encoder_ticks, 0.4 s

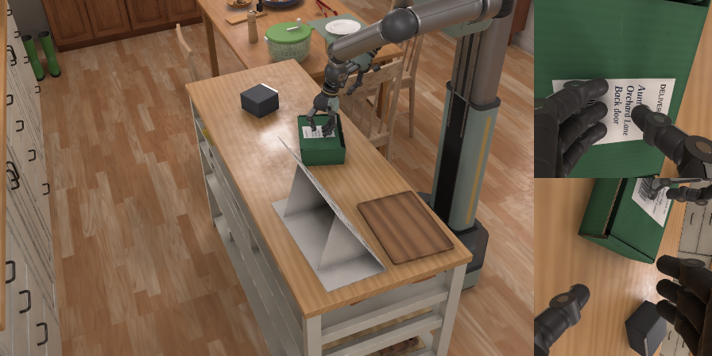R joints -22 31 -44 139 42 -54 -6, 392 -123 153, 72 18 -67, 65 16 75, 60, tips 0 -39 145, 23 38 146, 0 38 147, -23 38 147. L joints 92 8 -125 87 -48 -10 -30, 563 11 93, 24 -8 -97, 91 -32 26, 21, tips 0 17 145, 23 -22 148, 0 -22 148, -23 -21 148. Torso joints 925. Base. Camera 1269 1580 1259, -23 -74 -63, -93 35 -7
1795,2402,1552,3629,2531,1436,1983,60,0,-39,145,23,38,146,0,38,147,-23,38,147,3091,2141,628,3039,1500,1939,1705,21,0,17,145,23,-22,148,0,-22,148,-23,-21,148,925,0,0,2048

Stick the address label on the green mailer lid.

1794,2401,1552,3631,2533,1435,1980,60,0,-40,145,23,38,146,0,38,147,-23,38,147,3061,2115,654,2929,1493,1970,1642,16,0,16,145,23,-17,147,0,-16,147,-23,-15,147,924,0,0,2048
